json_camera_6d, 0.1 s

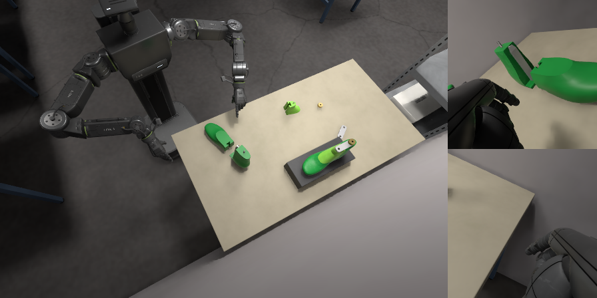R -274 13 1062, 28 23 93, 40 85 -34, 61, tips 13 -11 103, 12 89 104, 5 37 62, -8 34 56, -18 33 50. L 60 -216 1158, -14 51 85, -22 -85 47, 61, tips 12 11 103, 13 -89 104, 5 -36 63, -8 -34 56, -18 -33 50. Base. Camera 1099, 3 -37 -93
{"right": {"position": [-0.274, 0.013, 1.062], "rotation": [0.871, -0.469, -0.146, 0.402, 0.851, -0.337], "gripper": 0.061, "thumb": [0.013, -0.011, 0.103], "index": [0.012, 0.089, 0.104], "middle": [0.005, 0.037, 0.062], "ring": [-0.008, 0.034, 0.056], "little": [-0.018, 0.033, 0.050]}, "left": {"position": [0.060, -0.216, 1.158], "rotation": [-0.964, 0.125, -0.234, -0.225, -0.852, 0.473], "gripper": 0.061, "thumb": [0.012, 0.011, 0.103], "index": [0.013, -0.089, 0.104], "middle": [0.005, -0.036, 0.063], "ring": [-0.008, -0.034, 0.056], "little": [-0.018, -0.033, 0.050]}, "base": [0.000, 0.000, 0.000]}

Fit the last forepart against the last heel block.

{"right": {"position": [-0.210, -0.007, 1.076], "rotation": [0.811, -0.567, -0.143, 0.510, 0.805, -0.302], "gripper": 0.061, "thumb": [0.013, -0.010, 0.103], "index": [0.012, 0.089, 0.104], "middle": [0.005, 0.036, 0.063], "ring": [-0.008, 0.034, 0.056], "little": [-0.018, 0.032, 0.050]}, "left": {"position": [0.050, -0.188, 1.153], "rotation": [-0.902, 0.220, -0.371, -0.377, -0.820, 0.431], "gripper": 0.061, "thumb": [0.012, 0.011, 0.103], "index": [0.013, -0.089, 0.104], "middle": [0.005, -0.036, 0.062], "ring": [-0.009, -0.033, 0.056], "little": [-0.018, -0.033, 0.050]}, "base": [0.000, 0.000, 0.000]}
